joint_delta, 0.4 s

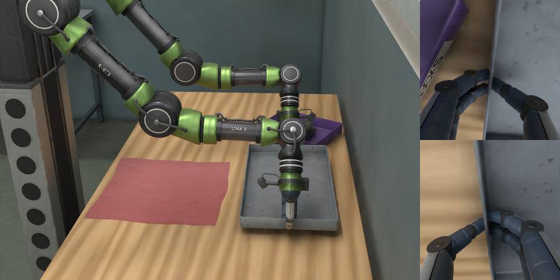R joints -4 36 51 -40 -89 -87, 680 -250 41, 0 0 -100, -5 100 0, 0, tips 0 -12 144, 12 4 145, -12 4 144. L joints 4 32 58 40 -91 89, 661 191 43, 0 0 -100, 5 -100 0, 0, tips 0 7 144, 12 -8 147, -12 -8 147. Torso joints 658. Base. Camera 701 -1512 877, -16 89 -43, 99 16 -3

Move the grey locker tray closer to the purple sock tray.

R499515439500526540500t500522488i500484491m500486492 L500530417502537455500t500477486i500522488m500521488 B500500500
